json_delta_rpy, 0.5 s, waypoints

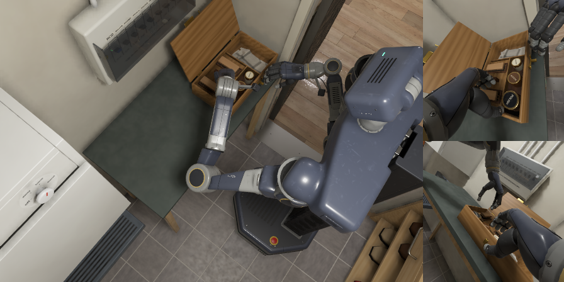R 362 -191 965, 46 33 -83, 67 48 56, 46, tips 15 16 125, 21 77 125, 4 78 125, -12 78 121, -27 80 109. L 484 -50 987, 1 -5 -100, -60 80 -4, 59, tips 15 -10 124, 21 -84 126, 4 -84 126, -12 -84 122, -28 -87 110. Base. Camera 156 540 2120, 20 -31 -93, -79 -61 3

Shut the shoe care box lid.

{"right": {"position": {"x": 0.0, "y": -0.1, "z": 0.0}, "thumb": {"thumb_x": -0.1, "thumb_y": 0.2, "thumb_z": 0.0}, "index": {"index_x": 0.0, "index_y": 0.1, "index_z": 0.0}, "middle": {"middle_x": 0.1, "middle_y": 0.6, "middle_z": -0.1}, "ring": {"ring_x": 0.0, "ring_y": 0.1, "ring_z": 0.0}, "little": {"little_x": -0.1, "little_y": 0.2, "little_z": -0.1}}, "left": {"position": {"x": 9.7, "y": 5.0, "z": 4.4}, "rotation": {"roll": -3.0, "pitch": 2.2, "yaw": 2.1}, "grip": 0.49, "thumb": {"thumb_x": 0.0, "thumb_y": -5.0, "thumb_z": 0.0}, "index": {"index_x": 0.0, "index_y": 9.0, "index_z": 0.0}, "middle": {"middle_x": 0.0, "middle_y": 6.0, "middle_z": 0.0}, "ring": {"ring_x": 0.0, "ring_y": 5.0, "ring_z": 0.0}, "little": {"little_x": 0.0, "little_y": 10.0, "little_z": 0.0}}, "base": {"forward": 0.1, "left": 0.0, "turn_left": 0.0}}
